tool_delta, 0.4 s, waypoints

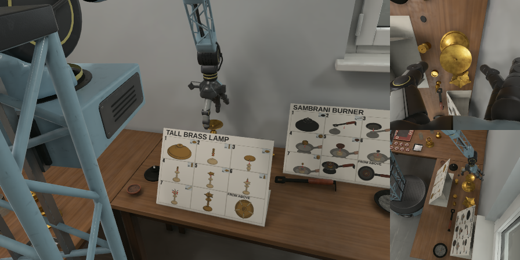R 36 590 1130, 1 100 2, 39 -2 92, 125, tips 0 -76 176, 30 124 157, 0 72 178, -30 125 157. Camera 805, -4 50 86, 100 7 0

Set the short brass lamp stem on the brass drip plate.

R499480481503500523473t500511499i500501499m500482500r500500500
